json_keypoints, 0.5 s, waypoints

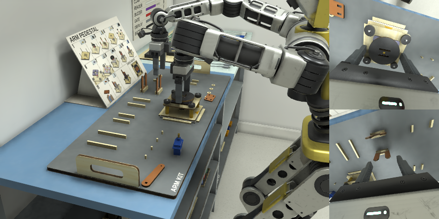R 579 -135 114, 0 0 -100, 4 -100 0, 69. L 430 17 90, 0 0 -100, -4 100 0, 95. Base. Camera 97 1110 588, 31 -84 -44, -94 -35 1
{"right": {"points": [579.5, -134.6, 233.5, 577.7, -90.8, 113.3, 580.9, -179.4, 113.7]}, "left": {"points": [429.9, 16.8, 209.8, 427.6, 74.1, 89.7, 431.7, -40.9, 89.9]}, "base": [0.0, 0.0, 0.000]}

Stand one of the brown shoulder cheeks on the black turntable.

{"right": {"points": [579.1, -128.0, 230.2, 577.4, -83.6, 110.2, 580.5, -172.2, 110.2]}, "left": {"points": [425.5, 37.8, 228.5, 425.7, 92.9, 109.8, 423.3, -11.6, 107.4]}, "base": [-0.1, 0.0, 0.000]}
